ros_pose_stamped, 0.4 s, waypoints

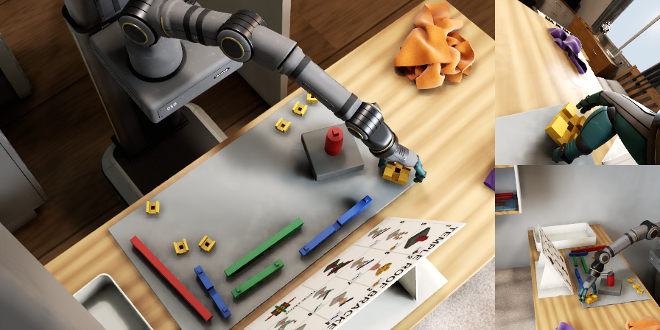R 659 268 874, 0 0 -100, 86 51 0, 74, tips 13 -4 104, 18 82 105, 3 83 105. Camera 1000 -398 2268, -37 26 -89, 62 78 -3
pose: {position: {x: 0.6595, y: 0.2683, z: 0.8743}, orientation: {x: -0.493, y: -0.870, z: 0.000, w: 0.002}}
gripper: {position: 0.0738}
thumb: {thumb_x: 0.0127, thumb_y: -0.0039, thumb_z: 0.1042}
index: {index_x: 0.0177, index_y: 0.0823, index_z: 0.1054}
middle: {middle_x: 0.0035, middle_y: 0.0827, middle_z: 0.1052}

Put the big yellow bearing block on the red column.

pose: {position: {x: 0.6596, y: 0.2684, z: 0.8707}, orientation: {x: -0.490, y: -0.872, z: 0.000, w: 0.001}}
gripper: {position: 0.0579}
thumb: {thumb_x: 0.0147, thumb_y: 0.0091, thumb_z: 0.1042}
index: {index_x: 0.0177, index_y: 0.0728, index_z: 0.1059}
middle: {middle_x: 0.0035, middle_y: 0.0722, middle_z: 0.1052}
